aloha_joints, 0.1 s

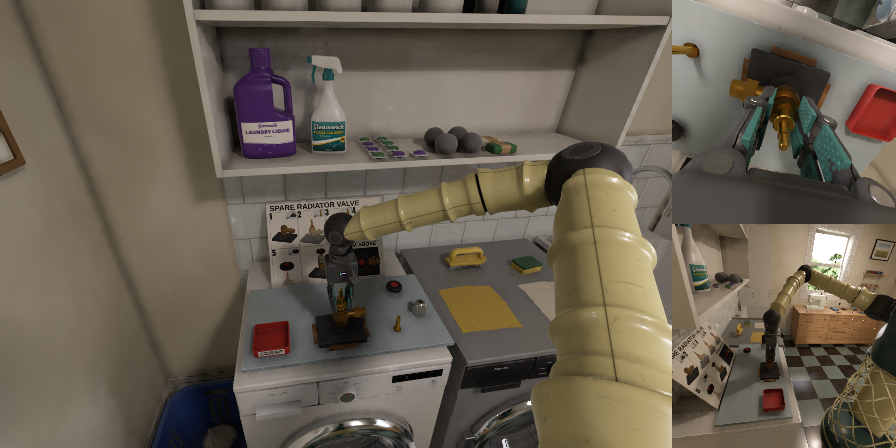R joints 124 58 37 106 102 64 -120, 700 -414 136, 0 0 -100, 39 92 0, 30. Torso joints 735. Camera 128 -49 760, 75 -46 -49, -52 -85 0
[2.159, 1.004, 0.653, 1.849, 1.773, 1.112, -2.088, 0.26, 0.735]

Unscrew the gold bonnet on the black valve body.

[2.144, 1.012, 0.679, 1.847, 1.763, 1.130, -2.503, 0.00, 0.735]
